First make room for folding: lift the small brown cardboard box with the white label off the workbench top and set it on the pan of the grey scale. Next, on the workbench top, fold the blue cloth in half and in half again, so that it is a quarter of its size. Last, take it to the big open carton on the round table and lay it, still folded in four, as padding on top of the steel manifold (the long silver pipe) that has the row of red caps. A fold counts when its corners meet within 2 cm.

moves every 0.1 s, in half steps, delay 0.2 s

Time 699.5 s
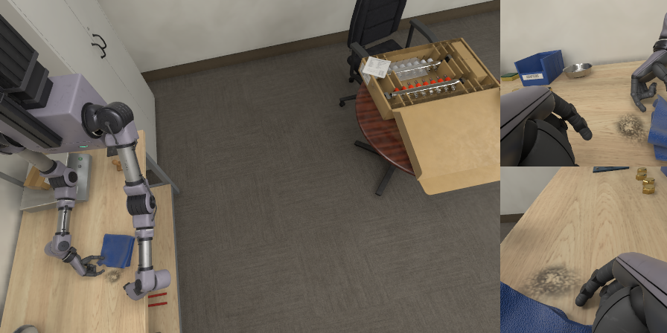C563 R283844292561576522503525403029t515514623i523574625m505543574r489540566l473538559e256775381 L339828271457587526577520560024t515481625i523426626m505457575r489460566l473463560e368753340

R499500498495500498500t500504501
Rt500505500
Rt499505500
Rt499505500
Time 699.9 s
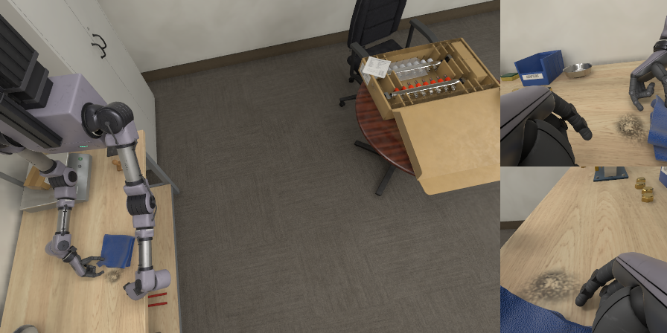C563 R283844290562577518503520402029t515515625i523574625m505543574r489540566l473538559e256775382 L339828271457587526577520560024t515481625i523426626m505457575r489460566l473463560e368753340

Rt499502500i500502500 Li500501500
R502490499t499500500i500503500 L507498508503490501500t500503500i500497500
R502476499 L517496518507478501500
R503466501i500501500 L525496532511468503500
R505466502497500499500t500499500 L525492532511466503500
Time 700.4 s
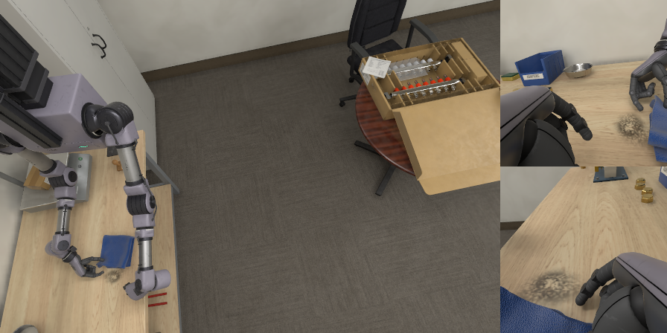C563 R283844290562576518503520402027t515518625i523575625m505543574r489540566l473538559e256775382 L339828271457586526576520562024t515481625i523426626m505457575r489460566l473463560e368755342

R513466499495498498500t501499500 L519494530512466505500
R523474503493494499500 L510498529512466505500
R530478504490492499500 L497502531512466505500
R532484505490492499500 L484504532509466504500
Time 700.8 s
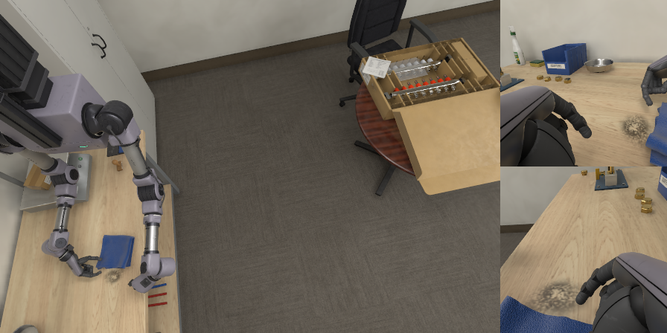C563 R285837290562577517504518402028t514517625i523577625m505543574r489540566l473538559e257775385 L344826277450584522560515579028t515483625i523423626m505457575r489460566l473463560e370766360

R532488505489492497500 L470508533509466504500
R535488505487492498500 L463510532511466503500
R535488505487492498500 L463510532511466503500
R537490504490492499500 L463510532511466503500
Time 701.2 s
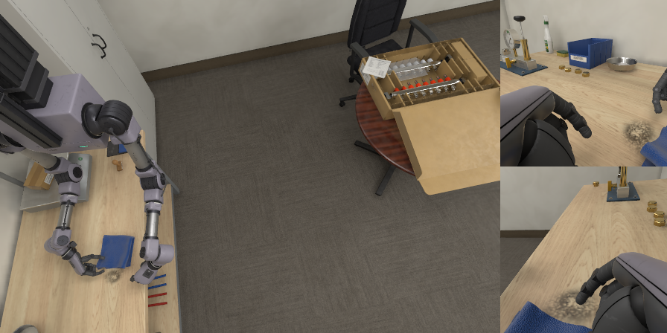C563 R291833291562577515509511401028t515517625i523577625m505543574r489540566l473538559e261775387 L341827283443581515539510592028t515483625i523423626m505457575r489460566l473463560e366772375

R537490504490494499500 L461512533511466503500
R535490505489494497500 L460510532509468504500
R525492504492494498500 L472508523506476503500
hold
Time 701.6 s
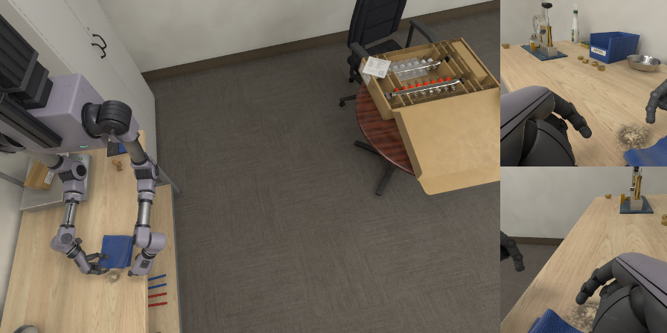C563 R298831292562578512515503401028t515517625i523577625m505543574r489540566l473538559e267774389 L333829290439579507515503599028t515483625i523423626m505457575r489460566l473463560e354774388

hold
L500500500500500500500
L499500503
hold
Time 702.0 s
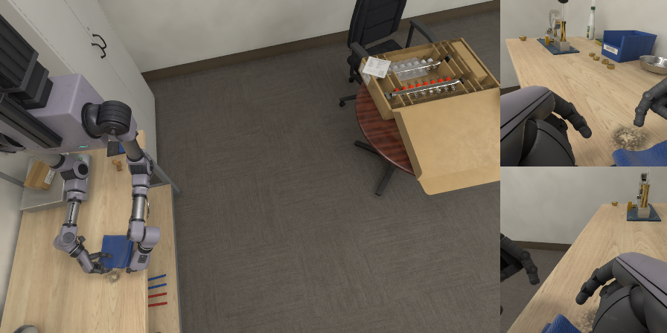C563 R302830292562578511517500402028t515517625i523577625m505543574r489540566l473538559e269774389 L330830292437578502504500600028t515483625i523423626m505457575r489460566l473463560e348774393

B498499500
B489495500
B476488500
B462482499
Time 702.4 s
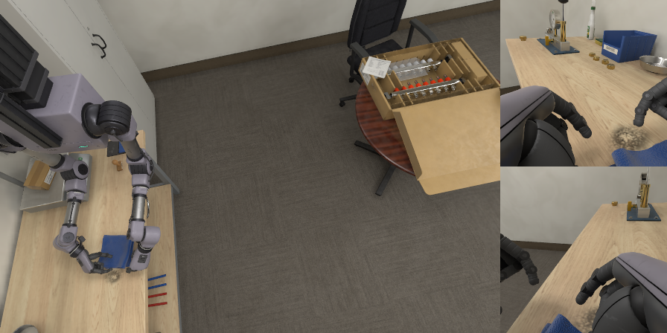C563 R301830292562577511517500402028t515517625i523577625m505543574r489540566l473538559e269774389 L330829293437578502504500600028t515483625i523423626m505457575r489460566l473463560e348774393

B452477499
B449476499
B452477500
B460481499
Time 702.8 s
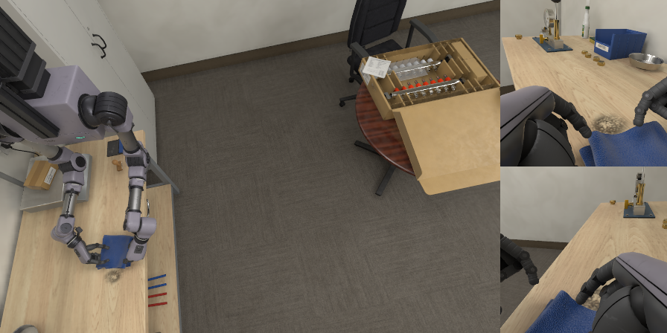C563 R294830305562577511517500402028t515517625i523577625m505543574r489540566l473538559e261774402 L322830306437578503505500600028t515483625i523423626m505457575r489460566l473463560e341774406

B474487499
hold
hold
L503498494
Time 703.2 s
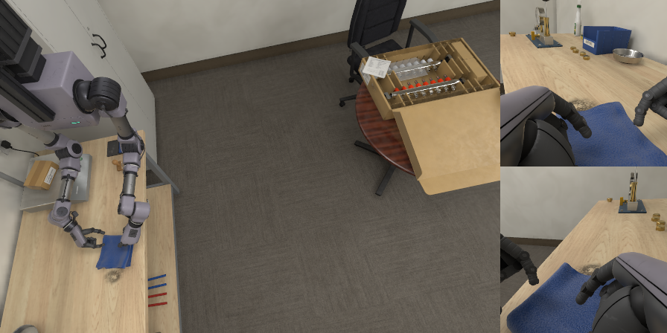C563 R284830322562577511517500401028t515517625i523577625m505543574r489540566l473538559e252774419 L312830322437578503505500600028t515483625i523423626m505457575r489460566l473463560e332774422

hold
hold
hold
R500504500 L500504500
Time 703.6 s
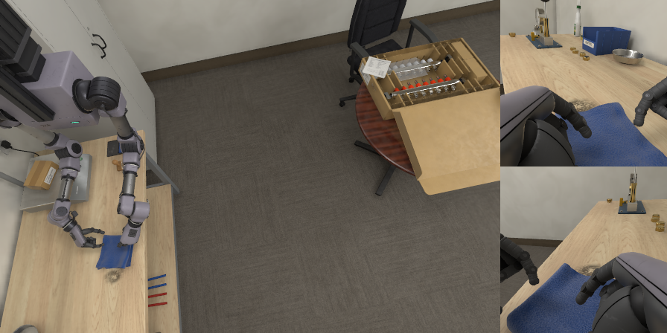C563 R284830321562577510517500401028t515517625i523577625m505543574r489540566l473538559e252774419 L312830322437578503505500600028t515483625i523423626m505457575r489460566l473463560e332774422

R497524511 L500524504
R494544517 L502546508
R494550517 L502552508500498500500
R497542506 L502542503
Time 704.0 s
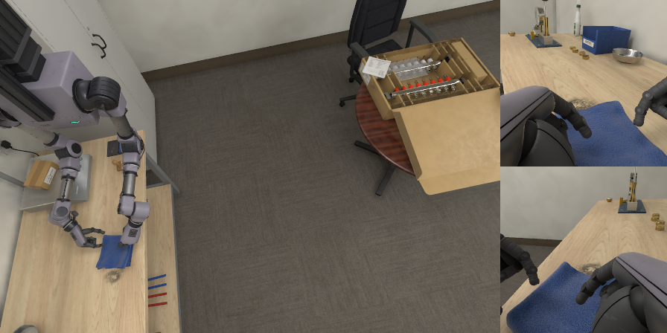C563 R284832322562577510517500401028t515517625i523577625m505543574r489540566l473538559e251774419 L312831322437578503505500600028t515483625i523423626m505457575r489460566l473463560e332774422

R500532500 L500530500
R499524498 L500526500
R500516500 L500518500
R500512500 L500512500
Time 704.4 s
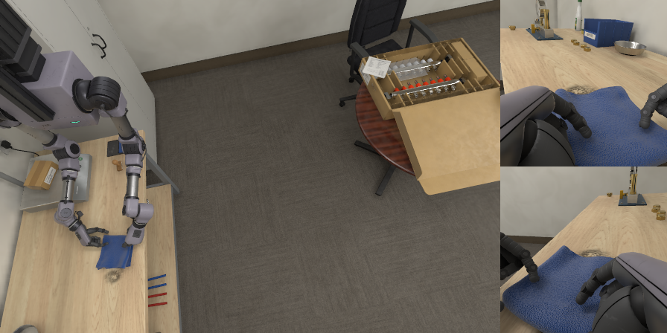C563 R283841324562577511517500401028t515517625i523577625m505543574r489540566l473538559e249774418 L313840323437577502504500600028t515483625i523423626m505457575r489460566l473463560e334774420

R500510500 L500508500
R500508500 L500508500
hold
hold
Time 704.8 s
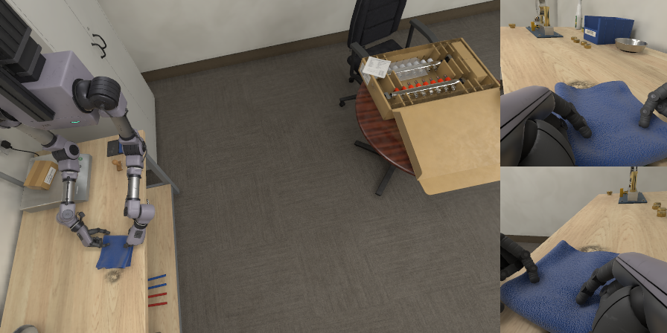C563 R283843324562577511517500401028t515517625i523576625m505543574r489540566l473538559e248774417 L313843323437578502504500600028t515483625i523423626m505457575r489460566l473463560e335774419

hold
R502502499503500501500t500504500i500497500 L501500497503500501500t500495500i500505500
R502502495505498502500t500506500i499494500 L501500493504502500500t500494500i499506500
R502500492507498501500i499490500 L501500490509502500500t500494500i499506500
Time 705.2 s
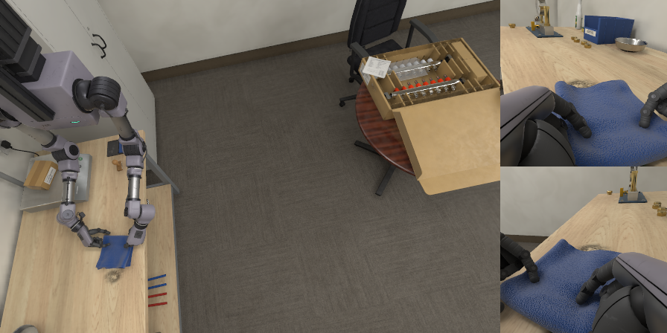C563 R283844324562577511517500401028t515517625i523576625m505543574r489540566l473538559e248774417 L313844323437577502504500600028t515483625i523424626m505457575r489460566l473463560e335774419

R501498493510500501500t500505500i500495500 L500500491510500501500t500495500i499507500
R502500495512500500500t500505500i500495500 L499500494512500500500t500496500
R502500495513500502500t500502499 L501500493512500500500t500499499i500504499
R501500493513500502500t500506498i499492498m500500499r500500499l500500499 L501500493512500500500t500494499i499508498m500500498r500500499l500500499
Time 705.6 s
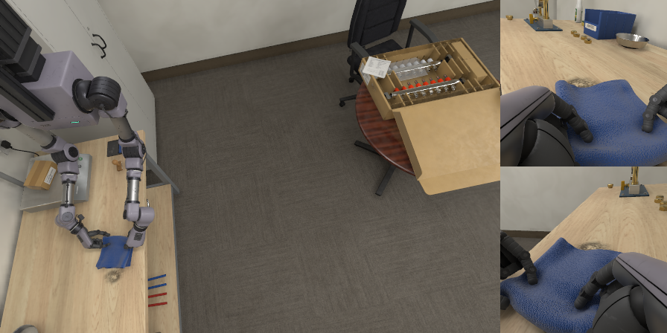C563 R284844323562577515517505402019t515523625i523570626m505543574r489540566l473538559e249774414 L313844321436577507504495600018t515477625i522431626m505457575r489460566l473463560e335774416

R502500495513500502500t500510497i499489497m500500497r500500497l500500497 L502500495512500500500t501489498i499511497m500500497r500500497l500500497
Rt500511498i499489497 L501500497509500500500t501488498i499512497m500500497
Rm500500497r500500497 Lm500500497r500500497l500500497
Ri500494498m500500497r500500497l500500498 Lt500497499i500504499m500500497r500500497l500500498
